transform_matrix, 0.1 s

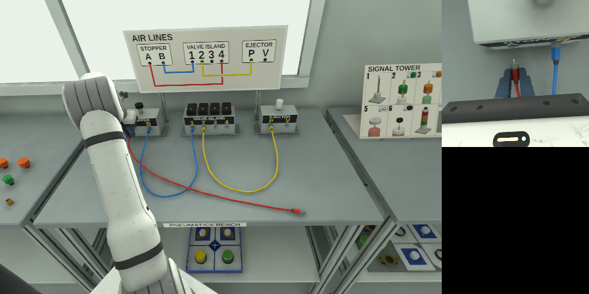R 474 538 59, 26 16 -95, 51 -86 0, 13. Base. Camera -14 -224 648, 65 41 -64, 51 -86 -4
matrix: 0.823 0.507 0.257 0.474 0.482 -0.862 0.157 0.538 0.301 -0.005 -0.954 0.059; gripper: 0.013
base: 0.000 0.000 0.000

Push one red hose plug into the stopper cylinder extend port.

matrix: 0.823 0.507 0.257 0.478 0.482 -0.862 0.157 0.540 0.301 -0.005 -0.954 0.059; gripper: 0.000
